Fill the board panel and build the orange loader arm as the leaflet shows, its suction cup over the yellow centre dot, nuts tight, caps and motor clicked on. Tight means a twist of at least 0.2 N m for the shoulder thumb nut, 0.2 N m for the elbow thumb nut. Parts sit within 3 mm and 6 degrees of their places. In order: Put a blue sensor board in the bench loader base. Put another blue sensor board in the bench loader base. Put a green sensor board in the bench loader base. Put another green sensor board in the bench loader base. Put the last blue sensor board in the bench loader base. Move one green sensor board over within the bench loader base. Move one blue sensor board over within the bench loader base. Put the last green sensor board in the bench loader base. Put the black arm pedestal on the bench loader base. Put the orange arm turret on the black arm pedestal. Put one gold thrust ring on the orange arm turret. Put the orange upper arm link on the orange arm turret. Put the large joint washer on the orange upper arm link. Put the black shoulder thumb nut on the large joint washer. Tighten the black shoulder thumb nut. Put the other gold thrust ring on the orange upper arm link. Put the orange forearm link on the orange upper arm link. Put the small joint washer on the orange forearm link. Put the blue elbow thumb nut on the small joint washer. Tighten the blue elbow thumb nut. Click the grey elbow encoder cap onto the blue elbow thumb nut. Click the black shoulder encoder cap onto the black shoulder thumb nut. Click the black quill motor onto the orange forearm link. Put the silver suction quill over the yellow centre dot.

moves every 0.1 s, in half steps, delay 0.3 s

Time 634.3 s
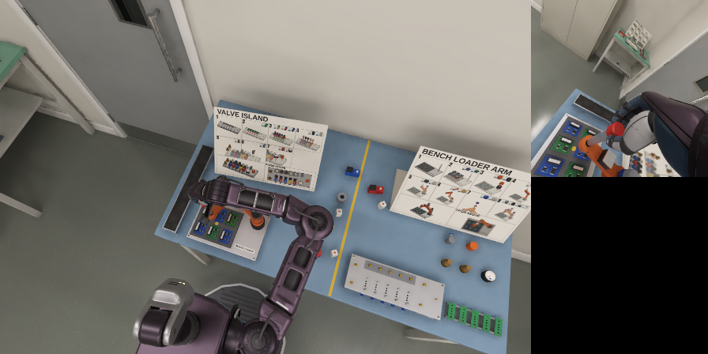C566 R446750340502600498415503552017t513522604i520551605m505552605r492536547l482535543e529716311

R501480504496500501500
R501482502
hold
hold
hold
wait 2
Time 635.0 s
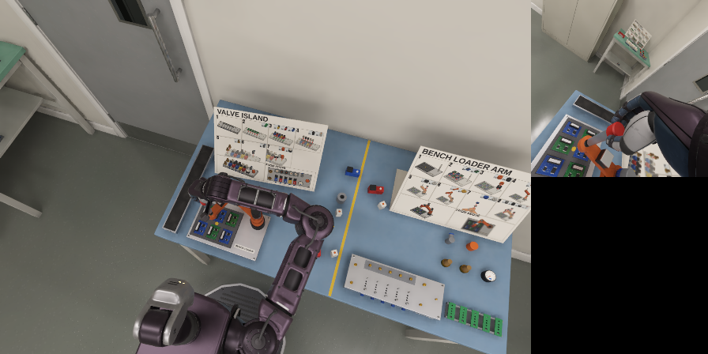C566 R446747340501600496415503552017t513522604i520551605m505552605r492536547l482535543e529715311

hold
R496502501
R497506503
R497508503
R497510503
R496512501t499514496
R498512499
R499512496
R498500499
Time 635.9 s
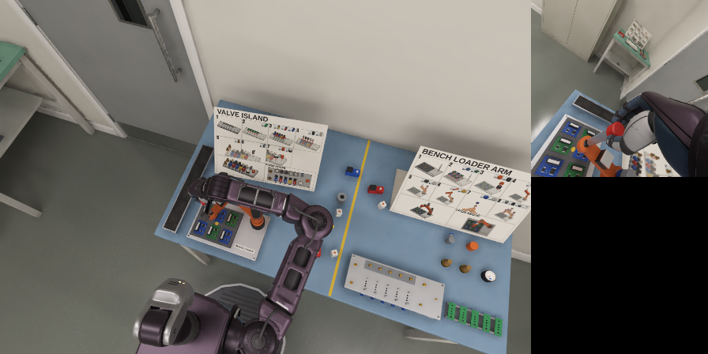C566 R446749341501600496415503552017t513522604i520551605m505552605r492536547l482535543e528716312

R498498501
hold
hold
hold
hold
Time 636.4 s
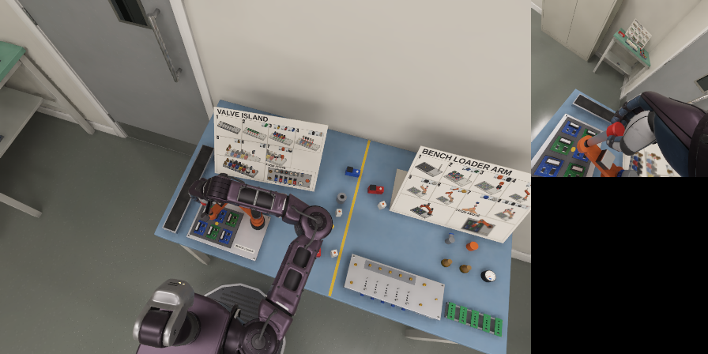C566 R446750341501600496415503552017t512522604i520551605m505552605r492536547l482535543e528716312

R498490494502500501500
R498482492
R498482494
R499492496502500499500t501515496
R498498499
hold
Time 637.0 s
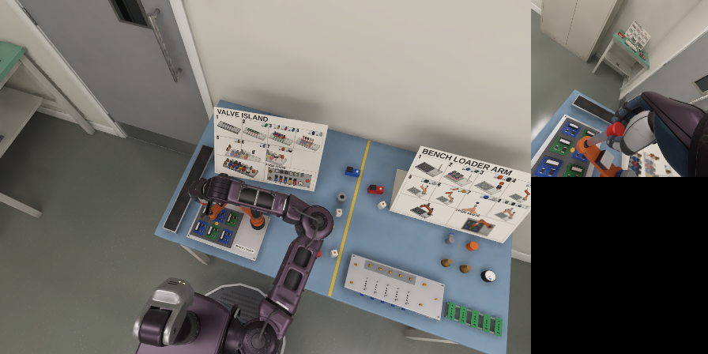C566 R446748341501600497415502552017t512522604i520551605m505552605r492536547l482535543e529716311

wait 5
R498498499
hold
hold
hold
R499500496
R498504494
